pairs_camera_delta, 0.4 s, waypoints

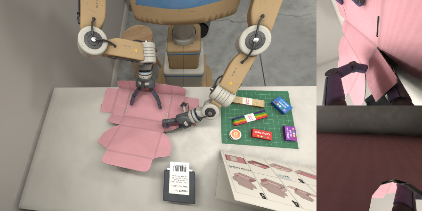R -63 -3 826, -2 88 48, 97 13 -20, 126, tips 0 -75 146, 0 74 146. L 26 109 765, -78 40 49, 62 35 70, 0, tips 0 0 146, 0 -11 108. Base. Camera 1573, -15 -34 -93

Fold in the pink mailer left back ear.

R: position x=+2 y=+1 z=+10 rotation rx=+0.7 ry=-0.1 rz=+0.0 grip=-8 thumb thumb_x=+0 thumb_y=+6 thumb_z=+2 index index_x=+0 index_y=+0 index_z=+0 | L: position x=+0 y=+0 z=-1 rotation rx=-0.1 ry=+0.1 rz=+0.1 thumb thumb_x=+0 thumb_y=-5 thumb_z=-3 index index_x=+0 index_y=+0 index_z=+0 | base forward=+0 left=+0 turn_left=+0.0
